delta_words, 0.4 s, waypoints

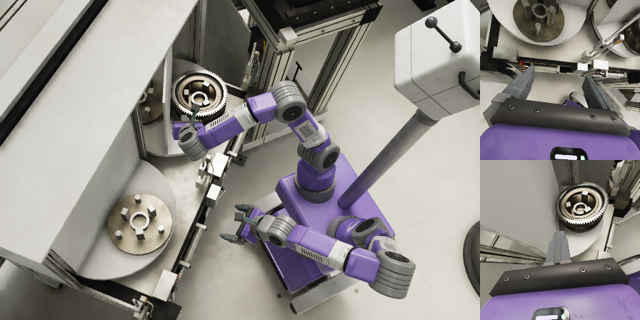R -40 1265 770, -16 62 77, 99 9 13, 0. L 131 1304 428, -54 77 34, 44 -8 89, 94. Camera 2221, 11 89 44, 99 -12 0

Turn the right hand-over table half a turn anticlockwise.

R left 46 up 27 near 56 tipaway 11 ccw 1 tipright 10 open 1 L right 0 tipaway 0
